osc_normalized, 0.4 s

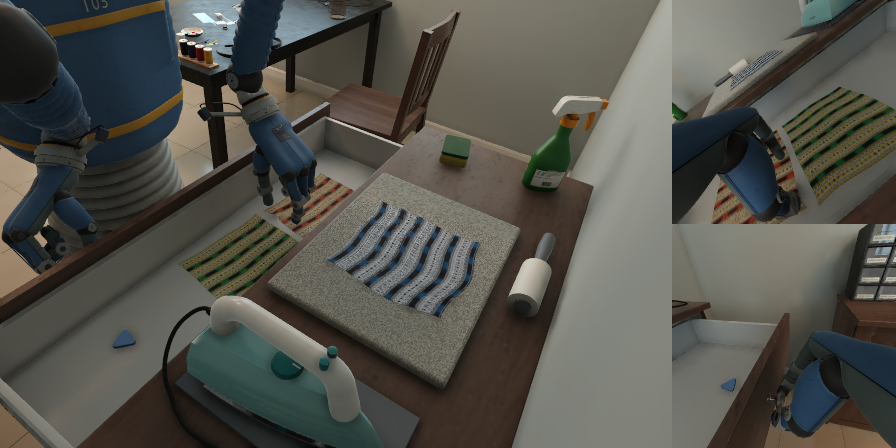R 348 -310 48, 53 -4 -85, -6 -100 1, 15, tips 24 39 199, 30 87 200, 11 72 101, -19 69 90. L 522 115 43, 3 -1 -100, -99 15 -3, 46, tips 27 -25 198, 27 -124 200, 10 -70 120, -18 -64 107. Camera 1048 -559 730, -36 66 -65, 84 54 8

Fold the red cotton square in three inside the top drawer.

[0.000, 0.000, 0.000, 0.000, 0.000, 0.000, 1.00, 0.000, 0.000, 0.000, 0.000, 0.000, 0.000, 0.000, 0.000, 0.000, 0.000, 0.000, 0.000, -0.010, -0.009, -0.003, 0.001, 0.002, -0.014, 0.40, 0.000, 0.000, 0.000, 0.000, 0.000, 0.000, 0.000, 0.000, 0.000, 0.000, 0.000, 0.000]
